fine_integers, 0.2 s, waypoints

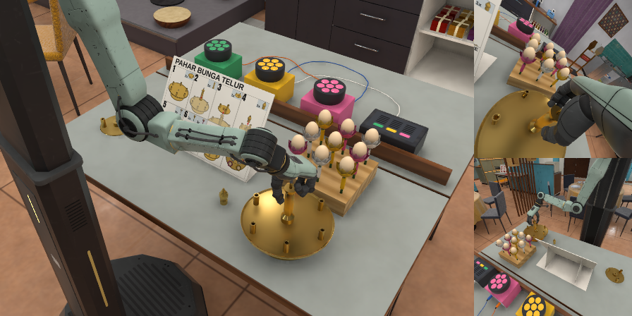R 332 -452 177, 0 -1 -100, 98 -20 0, 46, tips 19 24 148, 31 89 150, 8 89 150, -14 48 80. Base. Camera -371 -978 1060, 52 54 -66, 72 -69 0
33229,-45250,17738,24267,19826,-75,4580,1944,2366,14845,3057,8858,15026,842,8855,15031,-1354,4824,7975,0,0,0

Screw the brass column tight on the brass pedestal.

33254,-45226,17773,20487,23827,-71,4601,1951,2343,14846,3056,8862,15023,842,8860,15027,-1353,4824,7985,-1,1,-1
